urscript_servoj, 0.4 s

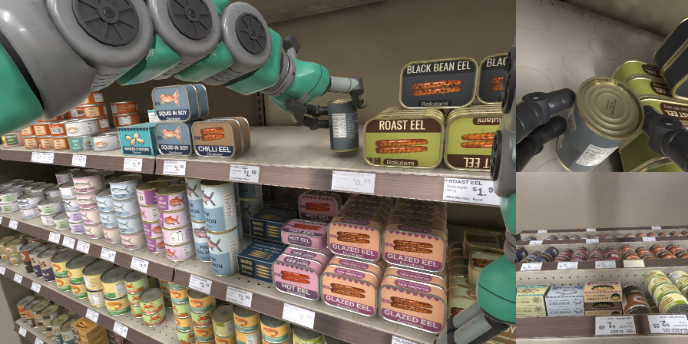R joints 6 6 -3 15 7 34 -92, 559 -214 1161, 0 0 -100, 0 100 0, 126, tips 0 -75 146, 12 74 147, -12 74 147. L joints -13 6 1 13 9 15 100, 769 19 1426, 86 -32 -40, -19 -92 34, 47, tips 0 33 145, 12 -27 147, -12 -35 147. Camera 236 -125 1474, 83 49 -26, 49 -87 -8
servoj([0.1009, 0.1024, -0.0596, 0.2672, 0.1170, 0.5878, -1.6133]) # right
rq_move(0) # right
set_thumb([0.000, -0.075, 0.146]) # right
set_index([0.012, 0.074, 0.147]) # right
set_middle([-0.012, 0.074, 0.147]) # right
servoj([-0.2323, 0.0996, 0.0143, 0.2337, 0.1634, 0.2549, 1.7518]) # left
rq_move(159) # left
set_thumb([0.000, 0.033, 0.145]) # left
set_index([0.012, -0.027, 0.147]) # left
set_middle([-0.012, -0.035, 0.147]) # left

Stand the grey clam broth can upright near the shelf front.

servoj([-0.2349, 0.0883, 0.0147, 0.2542, 0.1661, 0.2434, 1.7457]) # left
rq_move(190) # left
set_thumb([0.000, 0.017, 0.141]) # left
set_index([0.012, -0.013, 0.143]) # left
set_middle([-0.012, -0.022, 0.144]) # left
